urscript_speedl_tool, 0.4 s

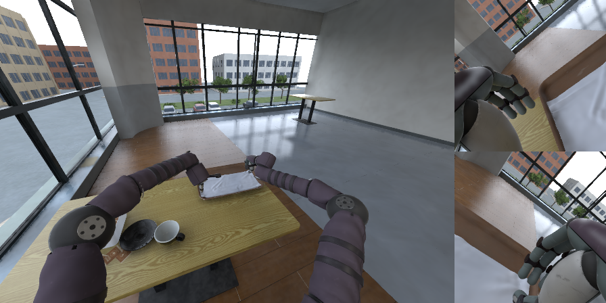R 137 565 817, -9 94 33, -24 -34 91, 14, tips 15 27 139, 21 57 140, 4 57 140, -13 57 136, -28 60 121. L -148 548 668, -8 95 29, 25 30 -92, 79, tips 15 5 140, 21 -89 140, 4 -89 140, -12 -89 136, -27 -92 121. Camera 678, 0 47 88, 100 0 0

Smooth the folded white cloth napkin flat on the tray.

speedl(in_tool([0.153, 0.100, 0.102, -0.11, -0.03, 0.05]), a=5) # right
rq_move(222) # right
set_thumb([0.000, 0.000, 0.000]) # right
set_index([0.000, 0.000, 0.000]) # right
set_middle([0.000, 0.000, 0.000]) # right
set_ring([0.000, 0.000, 0.000]) # right
set_little([0.000, 0.000, 0.000]) # right
speedl(in_tool([-0.077, 0.083, -0.074, -0.22, -0.01, -0.07]), a=5) # left
rq_move(77) # left
set_thumb([0.000, 0.000, 0.000]) # left
set_index([0.000, 0.000, 0.000]) # left
set_middle([0.000, 0.000, 0.000]) # left
set_ring([0.000, 0.000, 0.000]) # left
set_little([0.000, 0.000, 0.000]) # left
